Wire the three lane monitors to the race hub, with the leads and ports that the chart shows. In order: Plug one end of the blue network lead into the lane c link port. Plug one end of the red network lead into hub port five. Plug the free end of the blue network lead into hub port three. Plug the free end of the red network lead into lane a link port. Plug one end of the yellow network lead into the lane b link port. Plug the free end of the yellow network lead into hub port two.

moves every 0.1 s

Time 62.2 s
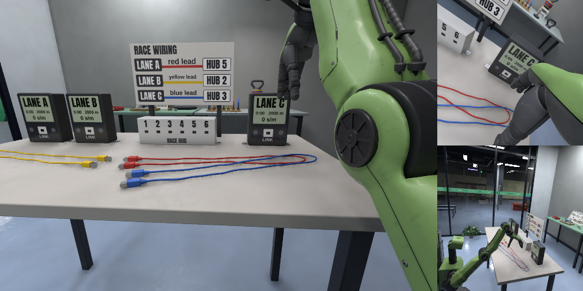C516 R541503356501600502511498599096t515488623i521606624m504606625r487607622e544510286 E507515

hold
R500499500
R500497500e500497500
R500493500e500494501
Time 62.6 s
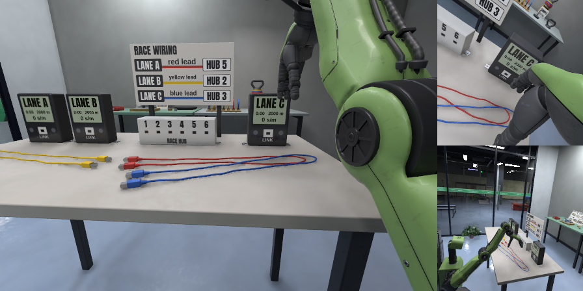C516 R541503356501600502511498599096t515488623i521606624m504606625r487607622e544510286 E507515

R500489500e500490501
R500486500e500486500
R500483500e500483500
R500480500e500479499
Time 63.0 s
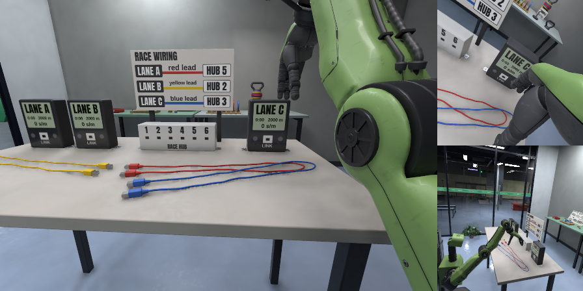C516 R541503356501600502511498599096t515488623i521606624m504606625r487607622e544511286 E507515

R500476500e499473495
R500473500e499467490
R500471500e498463487
R499473500e499469492
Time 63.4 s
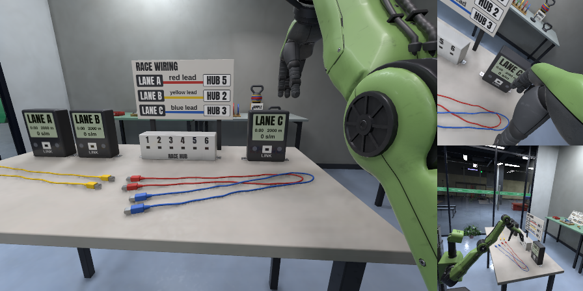C516 R541501356502600502511498599096t515488623i521606624m504606625r487607622e543507283 E507515

R499475501e499475498
R500476502e500476500
R500476501e500477501
R500474500e500476499
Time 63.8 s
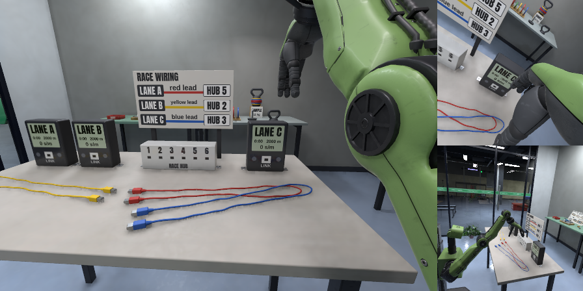C516 R541501356502600502511498599096t515488623i521606624m504606625r487607622e543507283 E507515

R500475500e500476499
R500475500e500476499
R500476500e500477500
R500476501e500476500
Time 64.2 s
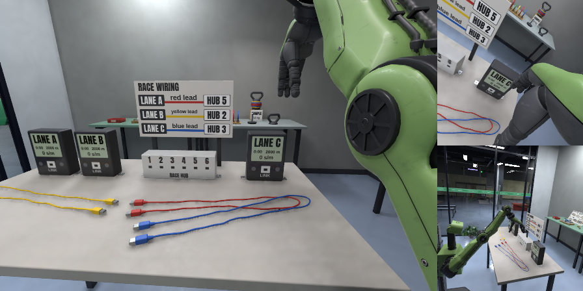C516 R541501356502600502511498599096t515488623i521606624m504606625r487607622e543507282 E507515

R500475501e500476499
R500475500e500475498
R500476500e500478501
R500476500e500478501
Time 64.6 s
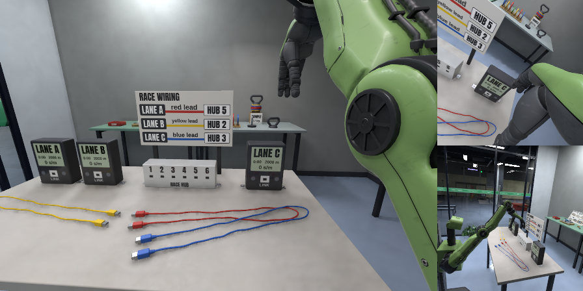C516 R541501356502600502511498599096t515488623i521606624m504606625r487607622e543507282 E507515

R500476501e500476500
R499475501e500475498
R499474500e499475498
R500476500e500478501
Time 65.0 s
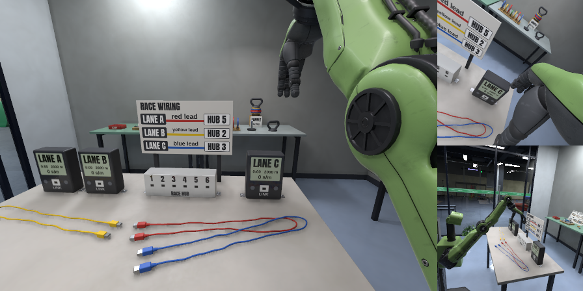C516 R541501356502600502511497599096t515488623i521606624m504606625r487607622e543507282 E507515

R500477500e500478502
R500477501e500478501
R500474501e499474497
R500474500e500474497
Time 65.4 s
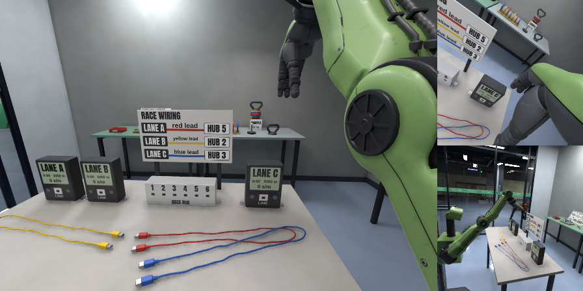C516 R541501356502600502511497599096t515488623i521606624m504606625r487607622e543507282 E507515

R500475500e500477500
R500476500e500477500
R500476501e500475499
R499475500e500475498
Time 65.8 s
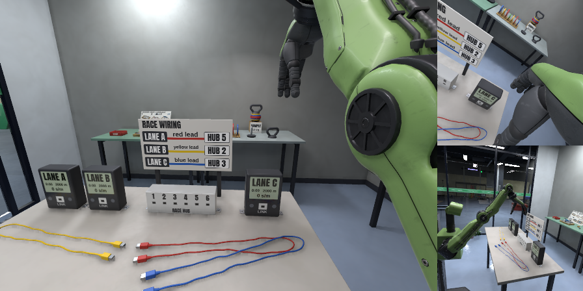C516 R541501356502600502511498599096t515488623i521606624m504606625r487607622e543507282 E507515

R499475500e500477500
R500476500e500477500
R500477501e500478501
R500475500e500476499
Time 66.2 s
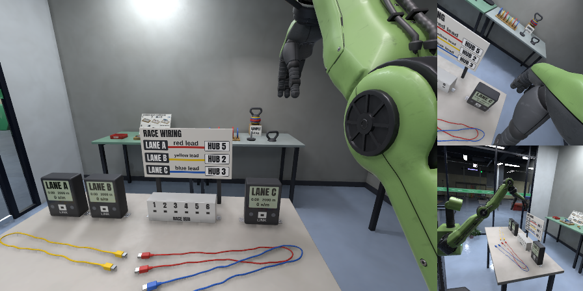C516 R541502356502600502511498599096t515488623i521606624m504606625r487607622e543507283 E507515

R500475500e500476499
R500476500e501480503
R500481501e502488511
R500484501e502493513
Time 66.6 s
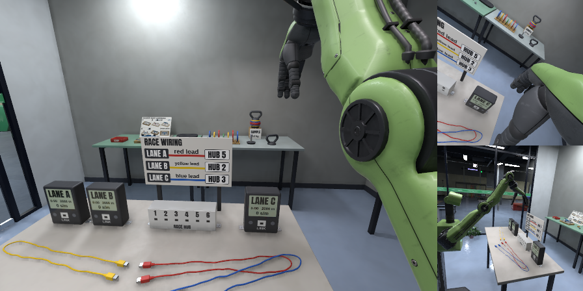C516 R541502356501600502511498599096t515488623i521606624m504606625r487607622e543509285 E507515

R500489501e501494508
R500491500e500493502
R500494499e500494499
hold
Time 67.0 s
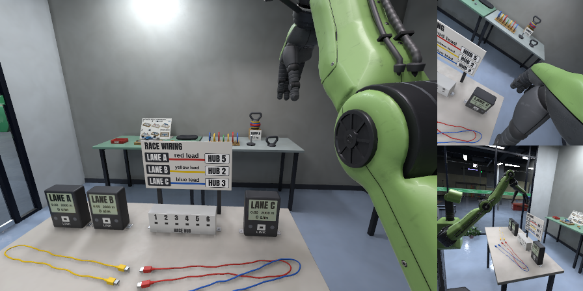C516 R541503356501600502511498599096t515488623i521606624m504606625r487607622e544510287 E507515

hold
hold
R500497499e500498500
R499492499e500493500
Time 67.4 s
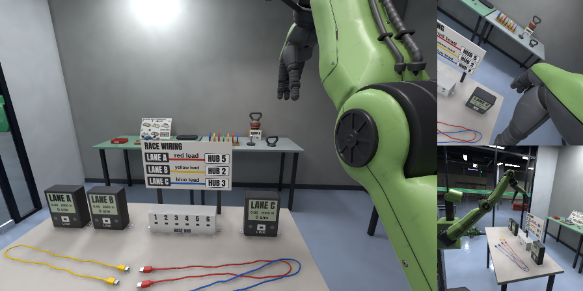C516 R541503356501600502511498599096t515488623i521606624m504606625r487607622e544510286 E507515

R499485499e500486500
R499479500e499476496
R500473500e498465488
R500472500e498464487
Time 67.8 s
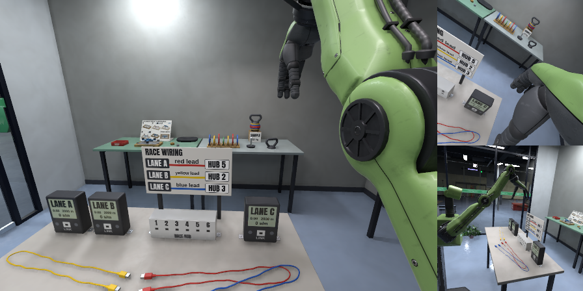C516 R541502356501600502511498599096t515488623i521606624m504606625r487607622e543509284 E507515

R500473500e499469493
R500474501e500474497
R500476501e500477500
R500476501e500477500
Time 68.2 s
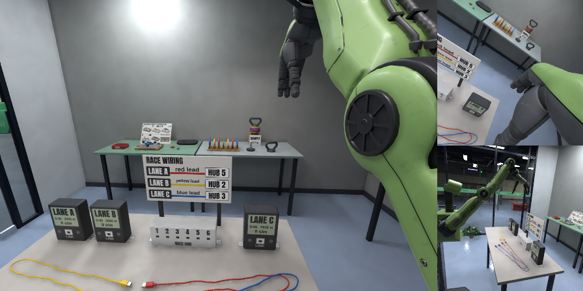C516 R541502356502600502511498599096t515488623i521606624m504606625r487607622e543507282 E507515

R500475500e500476499
R500475500e500476499
R500475500e500476499
R500476501e500477500
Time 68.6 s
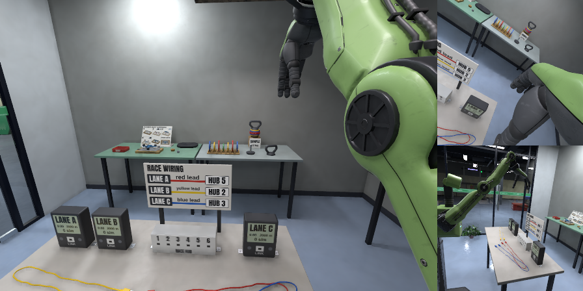C516 R541501356502600502511498599096t515488623i521606624m504606625r487607622e543507283 E507515

R500477501e500479502
R500481500e502489512
R500487500e502497514
R500495501e501500508
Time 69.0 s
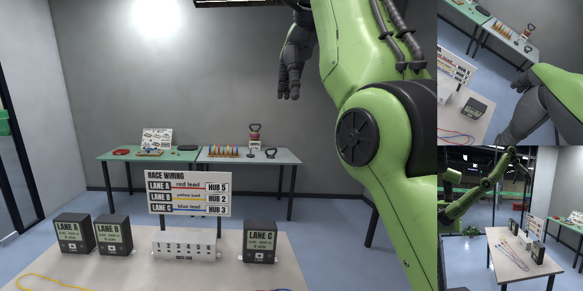C516 R541503356501600502510498599096t515488623i521606624m504606625r487607622e544510286 E507515

Re500500501
hold
hold
hold
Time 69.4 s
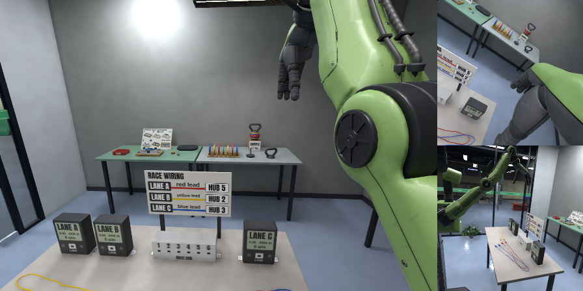C516 R541503356501600502511498599096t515488623i521606624m504606625r487607622e544510287 E507515

hold
Ri499500500m500493500r500499500
Ri497500500m500467494r500480501
Ri495500500m501444473r501448487
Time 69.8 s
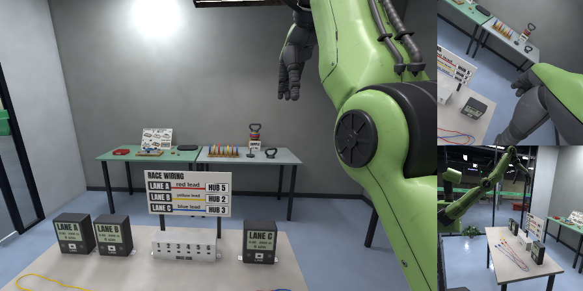C516 R541503356501600502511498599093t515488623i519606624m504585623r487595623e544510286 E507515

Ri495500500m502448456r502437457
Rm501471460r502457447
Rm501491478r502485460
Rm501498493r501498486
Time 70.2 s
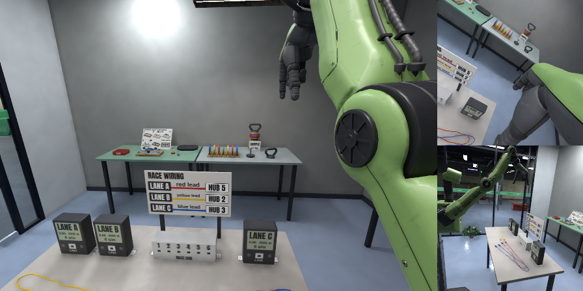C516 R541503356501600502511498599072t515488623i515605624m506544579r490541570e544510286 E507515

Rm500500494r500500494
Rm500500495
hold
hold
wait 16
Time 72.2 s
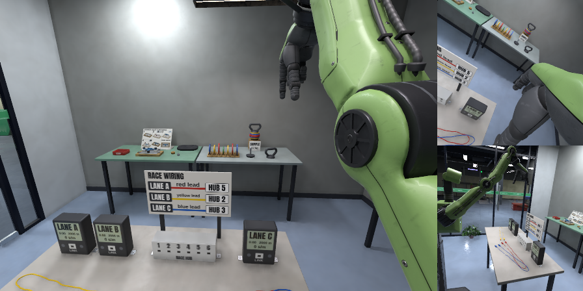C516 R541503356501600502511498599072t515488623i515605624m506543574r490540566e544510286 E507515

R511509509500504503500t500505502i500489502
R522519519501508507500t500512502i500483502
R531527525501511509500t500511501i500484501
R534530525501511509500t500512500i500489500
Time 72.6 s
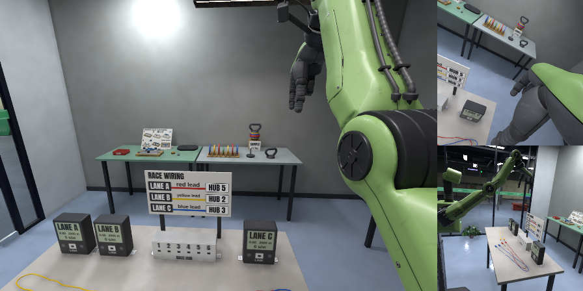C516 R550511363492600503522499598052t515499625i515588626m506543574r490540566e548516291 E507515

R535531522501512508500t500509500i500489500
R535532520501513508500t500511500i500488500
R536533519501513508500t500512500i500489500
R537535518501513507500t500510500i500495500
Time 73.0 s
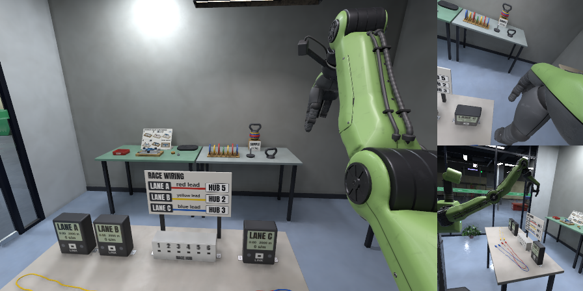C516 R564524372482598507540501592033t515512625i515575626m506543574r490540566e557528298 E507515

R538538516501514507500t500510500i500495500
R539540513501514506500t500509500i500496500
R538540510501514506500t500507499i501488498m500500499r500500499
R536539508501514505500t500501500i500498500m500500501r501500500
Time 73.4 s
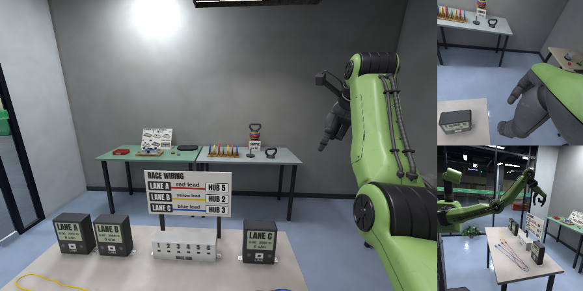C516 R579540378475596513557504582019t515522624i516568625m506543574r490540566e565543302 E507515

R536539505501514504500t500506499i500494499m500501500
R537541503501514504500t500501500i499504501m500500501
R538541500501514503500
R539541497501514502500
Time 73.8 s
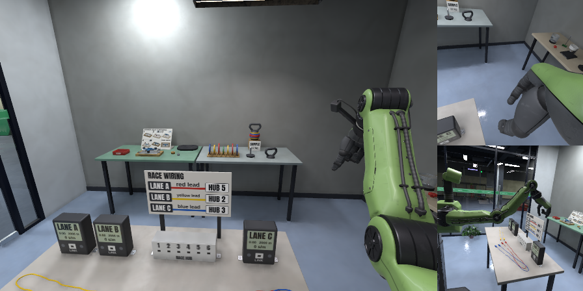C516 R594557379473594519572506569018t515524624i515570626m506543574r491540566e573558303 E507515

R538540495501514502500
R537540493501514501500r499500500
R536540491501514500500
R535540488502514500500
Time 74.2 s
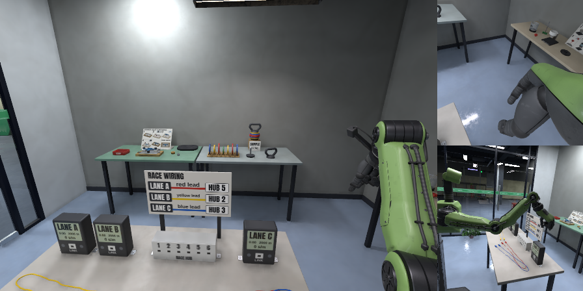C516 R610573376477594526584506553019t515523624i515570626m506543575r490540566e581573300 E507515

R534539485502514499500
R534537482502514499500
R534536479502514498500
R534535477502514497500
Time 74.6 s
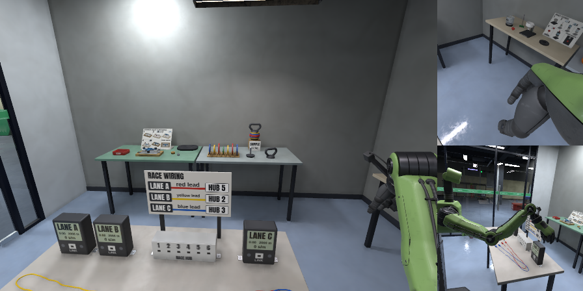C516 R625589369485593533594503535019t515523624i515570626m506543575r490540566e589588293 E507515

R534534475502513496500
R532533473502513495500
R531532470502512494500
R530530467503512492500
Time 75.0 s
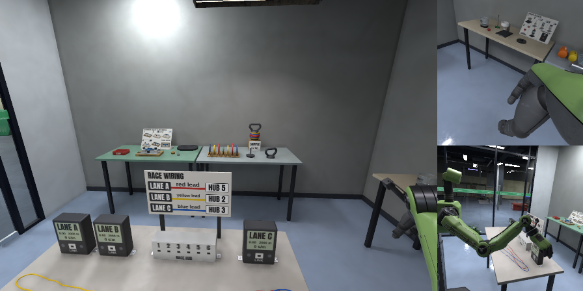C516 R639602358498593538598495517019t515523624i515570626m506543575r490540566e597601281 E507515

R528527463503511491500
R525525460504510490500
R519523457504509488500
R513521455504506487500
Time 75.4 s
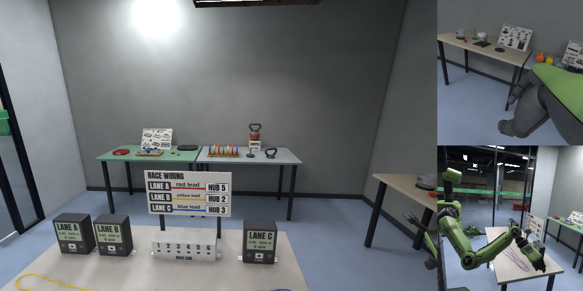C516 R649612342518589542598478503019t515523624i515570626m506543575r490540566e606612261 E507515

R504517457504503487500
R495513462504499487500
R484512468503495489500
R475514472502492491500
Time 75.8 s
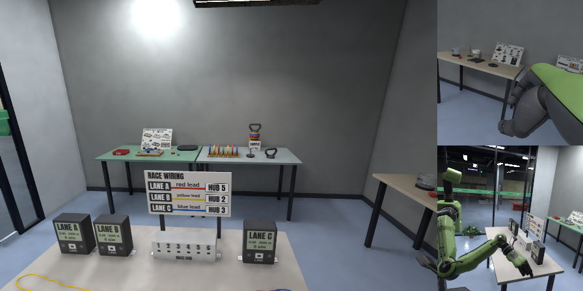C516 R647617327532582548592461504019t515523624i515570626m506543575r490540566e615614236 E507515

R465516475501489494500
R459517478500487496500
R458517481499487499500
R460517483499488501500
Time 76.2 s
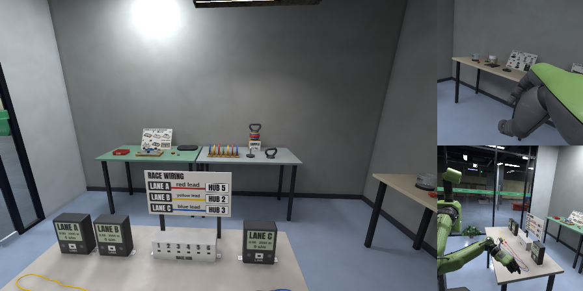C516 R631623318527580554588457520019t515523624i515571626m506543575r490540566e622604218 E507515

R464516485498490503500
R470514488498491503500
R482509493
R493505498499498501500
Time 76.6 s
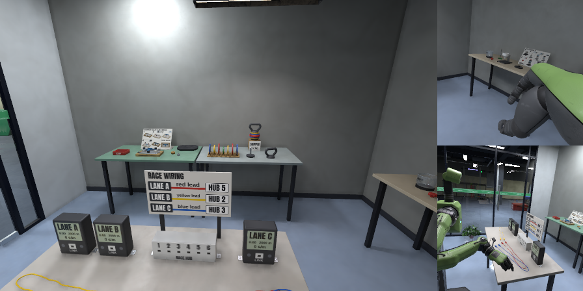C516 R621627314519581555587460529019t515523624i515571626m506543575r490540566e625597213 E507515

hold
R500501500
hold
hold
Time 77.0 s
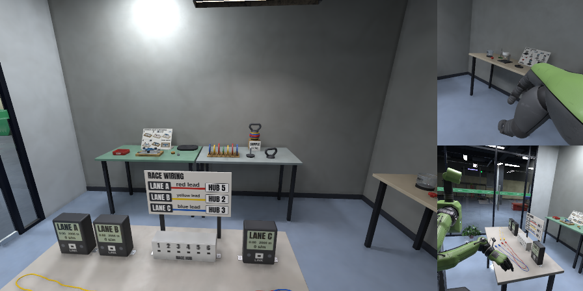C516 R621627313519581555587460529019t515523624i515571626m506543575r490540566e624597213 E507515

hold
B500500503
B500500509
B500500518
B500500525
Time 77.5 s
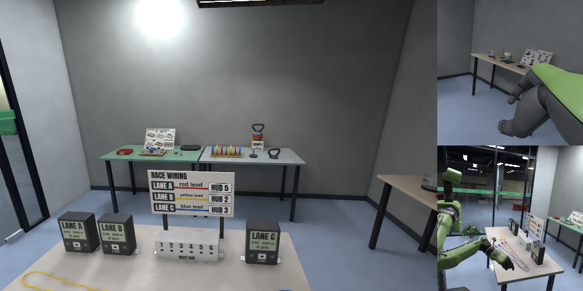C516 R621627314519581555587460529019t515523624i515571626m506543575r490540566e624597213 E507515

R499500501 B500500532
B500500538
R499500501 B500500545
B500500550
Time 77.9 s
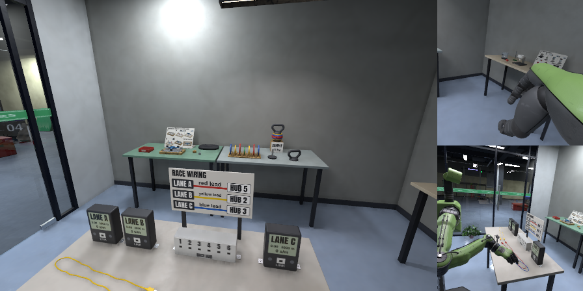C516 R621627314519582555587460530019t515523624i515571626m506543575r490540566e624598213 E507515

B500500556
B500500562
B500500568
R499499501 B500500572
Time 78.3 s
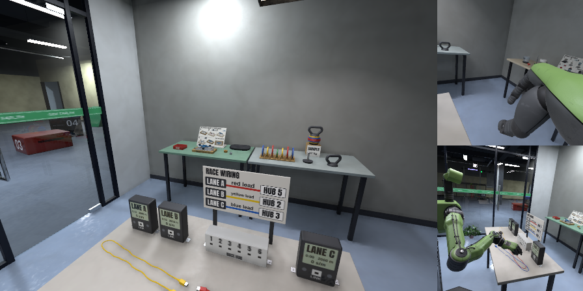C516 R621627314519582555587460529019t515523624i515571626m506543575r490540566e624599213 E507515

B500500576
B500500579
B500500582
B500500584
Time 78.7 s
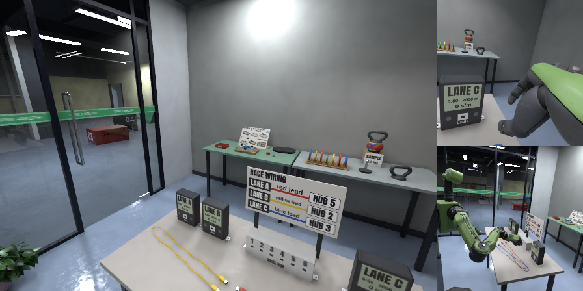C516 R621627314519582555587460529019t515523624i515571626m506543575r490540566e623600213 E507515

B500500587
R500500500500499500500 B500500588
B500500589
R499500501 B500500590
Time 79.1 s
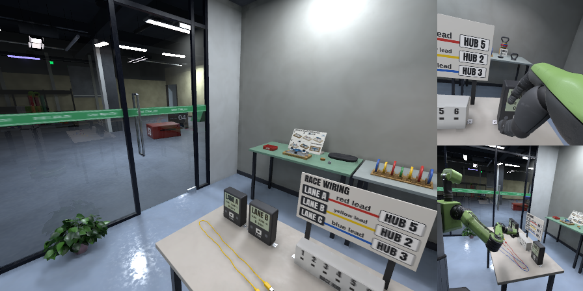C516 R621627314519582555587460530019t515523624i515571626m506543575r490540566e624598213 E507515

B500500590
B500500589
B500500586
R500499499 B500500584
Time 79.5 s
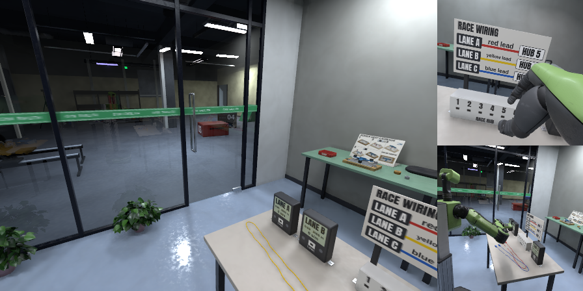C516 R620627314518582555587460530019t515523624i515571626m506543575r490540566e623599213 E507515

B500500582
B500500579
B500500575
B500500570
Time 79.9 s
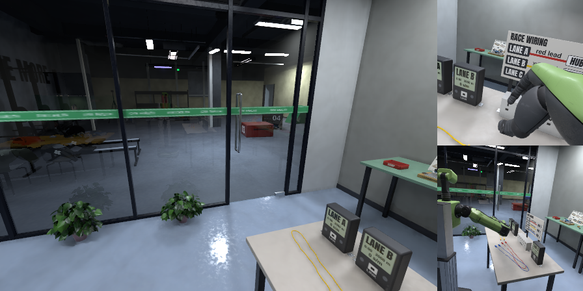C516 R621627314519582555587460530019t515523624i515571626m506543575r490540566e624599213 E507515

B500500566
B500500560
R500500499 B500500555
B500500549
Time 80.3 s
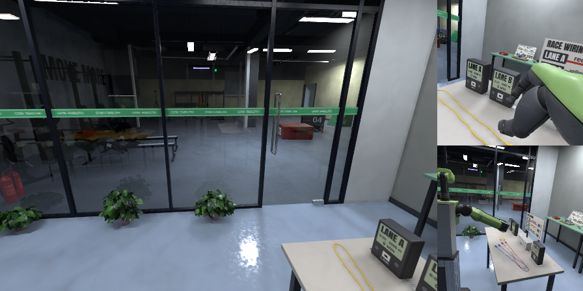C516 R621627314519582555587460530019t515523624i515571626m506543575r490540566e624598213 E507515

R500500499500500500500 B500500542
B500500536
B500500529
B500500522
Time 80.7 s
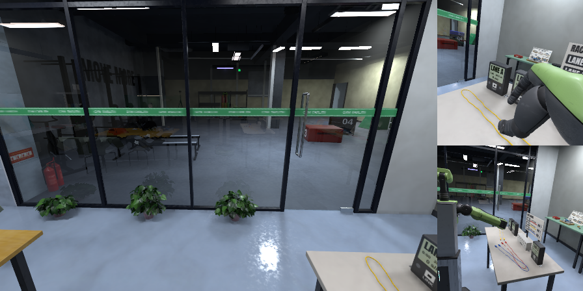C516 R621627314519582555587460530019t515523624i515571626m506543575r490540566e624598213 E507515

B500500515
R501500499500501500500 B500500508
B497500503
B489500502
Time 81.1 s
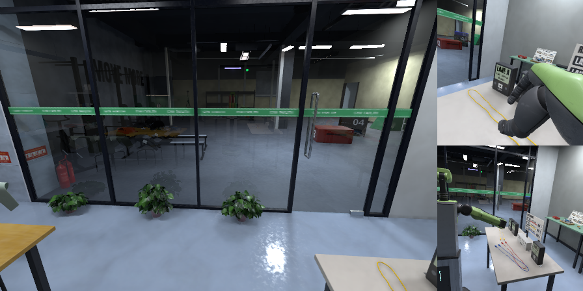C516 R621627313519582554587460529019t515523624i515571626m506543575r490540566e624598213 E507515

B477500505
B466500509
B456499512
B447499515
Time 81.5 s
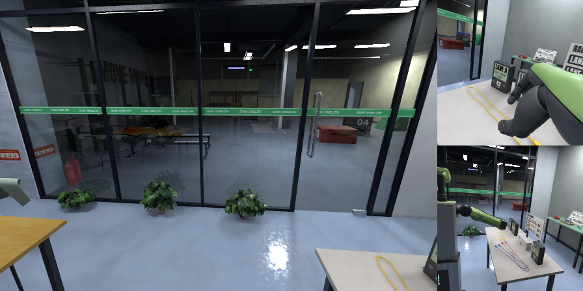C516 R621627313519582555587460529019t515523624i515571626m506543575r490540566e624598213 E507515

B439499516
B434499517
B431499519
B430499519
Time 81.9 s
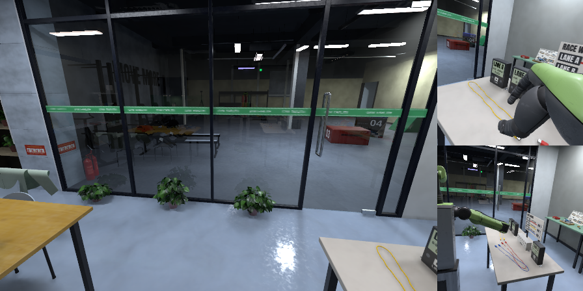C516 R621627314519582555587460529019t515523624i515571626m506543575r490540566e624598213 E507515

B430499519
B433499519
B438499517
B446499515
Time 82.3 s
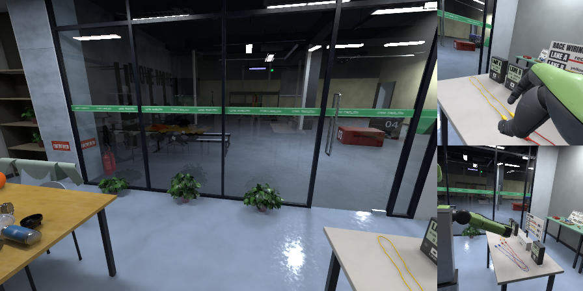C515 R621627314519581555587460529019t515523624i515571626m506543575r490540566e624598214 E507515

B454499512
B464499509
B474500506
B486500503
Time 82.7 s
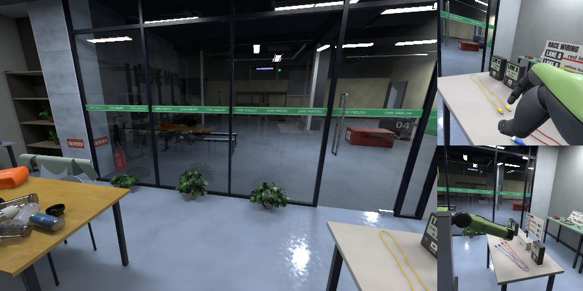C515 R621627314519581555587460529019t515523624i515571626m506543575r490540566e624598214 E507515

hold
hold
hold
hold
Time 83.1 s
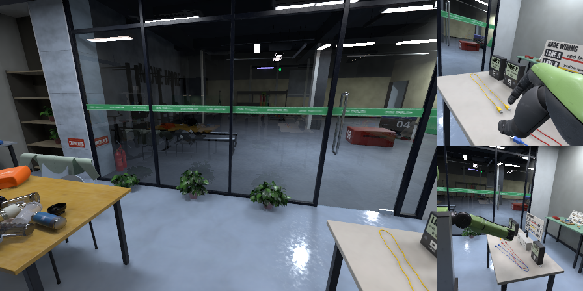C516 R621627313519582554587460529019t515523624i515571626m506543575r490540566e624598212 E507515

hold
hold
hold
hold
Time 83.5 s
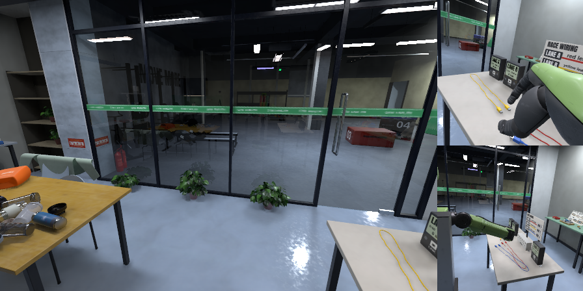C516 R621627314519582555587460529019t515523624i515571626m506543575r490540566e624598213 E507515

hold
hold
E493504
E472517
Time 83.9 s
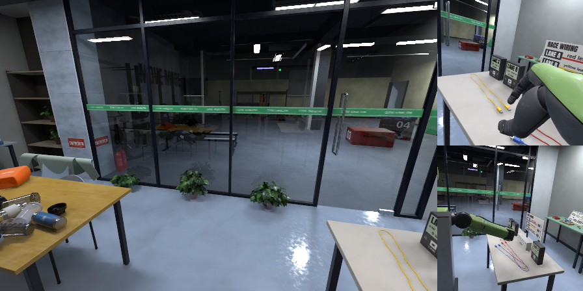C516 R621627314519582555587460530019t515523624i515571626m506543575r490540566e624598214 E507516

E440535
E405556
E377572
E359583
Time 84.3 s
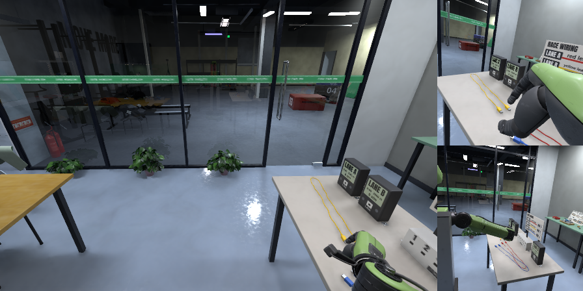C526 R586622347501582558573460555019t515523624i515571626m506543575r490540566e621593252 E489526

E354586
E362581
E384569
E416550
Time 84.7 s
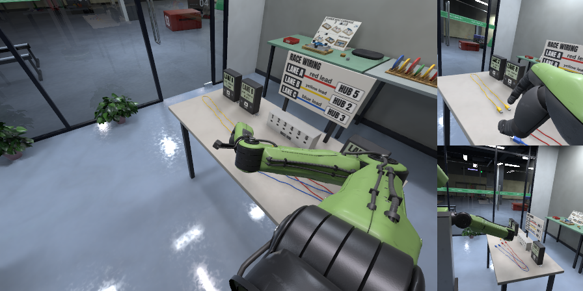C546 R504613375469582549530460587019t515523624i515571626m506543575r490540566e585584315 E455546

hold
hold
hold
hold
